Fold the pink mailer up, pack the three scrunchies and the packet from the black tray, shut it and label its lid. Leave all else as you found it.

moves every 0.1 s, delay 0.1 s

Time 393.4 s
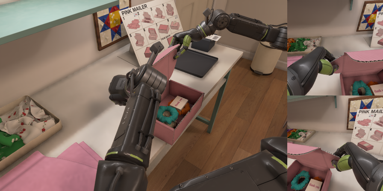C540 R526605444459574447421500561000t516541622i521554624m504554624r488553622l472553609e639590453 L484605383521584551592502460000t514460624i519447625m504448625r487450622l472451609e486575273

hold
hold
R500498500500504500500 L501499500500498500500
R500498500501509499500 L500499501499495500500
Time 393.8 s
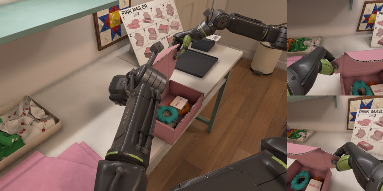C540 R526605444459574447421500561000t516541623i520554625m505554624r488553622l472553609e639590453 L484605383521584551592502460000t514460624i519447625m504448625r487450622l472451609e486575273

R500498500501513499500 L499499502499491501500t504474487i500519491r501505497
R500499501502515499500 L498499504499489501500
R500499502502517498500 L496499506499488501500e496500519
R499498502501518498500 L495499508499489501500i498518492r501504498
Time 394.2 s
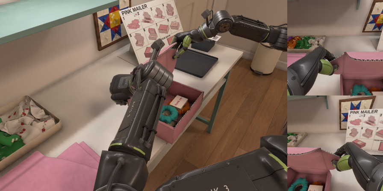C540 R525605445451576458435500576000t516541623i520553624m505554624r488553622l472552609e639591453 L483605385513585552596502473000t515460624i521448625m504448625r487450622l472451609e485576277

R498498501501518499500 L494498509499490502500
R498499500502518500500 L494498509500491502500
R498498499503518500500r500493497 L495497510501492502500t502474488i495516493
R499499498503518500500 L496498509501494502500
